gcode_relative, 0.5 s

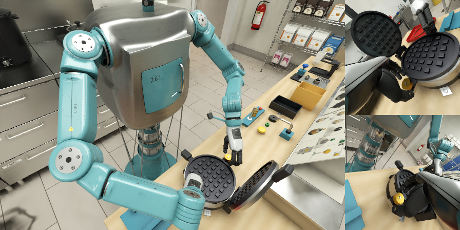R 442 -155 889, -3 6 -100, -41 91 7, 49, tips 14 16 124, 22 78 125, 4 81 125. L 447 80 890, 6 -3 -100, -84 53 -7, 46, tips 16 -15 124, 21 -77 125, 4 -76 125. Base. Camera 578 -393 1495, -53 52 -67, 68 73 4

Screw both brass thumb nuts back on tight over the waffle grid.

T1 G91 G1 X-0.2 Y0.4 Z2.2 A0.0 B0.0 C0.0 S47.4
T1 M100 (index) -0.1 -2.2 0.0
T1 M100 (middle) 0.0 -6.4 1.2
T2 G91 G1 X0.0 Y-0.2 Z2.4 A0.0 B0.0 C0.0 S46.7
T2 M100 (thumb) -0.5 -2.0 -0.1
